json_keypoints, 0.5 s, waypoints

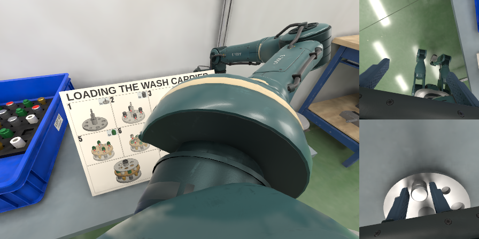R 98 -711 43, 0 0 -100, 22 -98 0, 39. L 353 221 407, 0 0 -100, 0 -100 0, 110. Base. Head -72 42. Camera 55 -80 474, 23 -71 -67, -95 -31 0
{"right": {"points": [97.5, -711.5, 162.7, 91.1, -682.0, 42.8, 104.1, -740.0, 42.6]}, "left": {"points": [353.1, 220.6, 527.1, 353.0, 155.5, 407.1, 352.9, 285.5, 407.0]}, "base": [0.0, 0.0, 0.000], "head": [-1.257, 0.733]}

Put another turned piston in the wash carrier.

{"right": {"points": [120.9, -688.1, 235.0, 104.3, -659.1, 115.1, 138.0, -716.3, 115.0]}, "left": {"points": [353.1, 220.7, 527.1, 353.0, 155.6, 407.1, 352.9, 285.6, 407.0]}, "head": [-1.255, 0.733]}
